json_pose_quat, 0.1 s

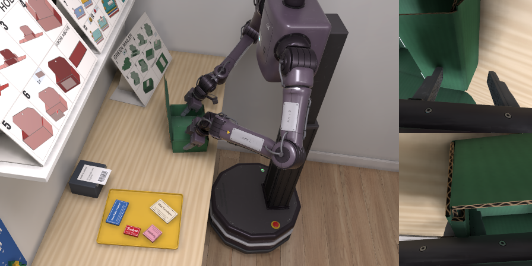R 418 -122 23, 51 0 -86, -1 100 -1, 9. L 416 113 90, 43 -32 -84, 13 95 -29, 67. Base. Camera 511 1244 1349, -9 -68 -73, -100 8 5
{"right": {"position": [0.418, -0.122, 0.023], "rotation": [0.265, -0.005, 0.964, -0.002], "gripper": 0.009}, "left": {"position": [0.416, 0.113, 0.090], "rotation": [0.230, 0.031, 0.960, -0.159], "gripper": 0.067}, "base": [0.000, 0.000, 0.000]}

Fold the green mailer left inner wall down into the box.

{"right": {"position": [0.419, -0.121, 0.017], "rotation": [0.277, -0.008, 0.961, 0.001], "gripper": 0.008}, "left": {"position": [0.417, 0.095, 0.086], "rotation": [0.246, 0.030, 0.957, -0.153], "gripper": 0.054}, "base": [0.000, 0.000, 0.001]}
